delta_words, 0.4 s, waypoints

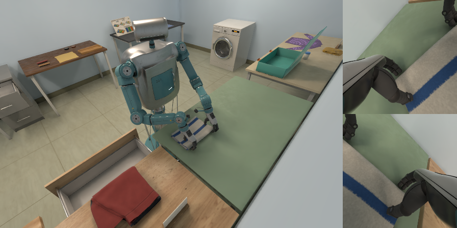R 63 915 701, -12 98 13, 65 18 -74, 64, tips 15 7 124, 21 86 125, 4 86 125. L 226 915 842, -11 99 13, -64 -17 75, 65, tips 15 -7 124, 21 -86 125, 4 -87 125. Base. Camera 1745, -4 67 74, 100 7 0

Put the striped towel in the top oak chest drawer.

R right 1 down 10 away 1 tipaway 0 open 1t500500500i500499500m500500500 L down 11 close 1t500500500i500499500m500500500
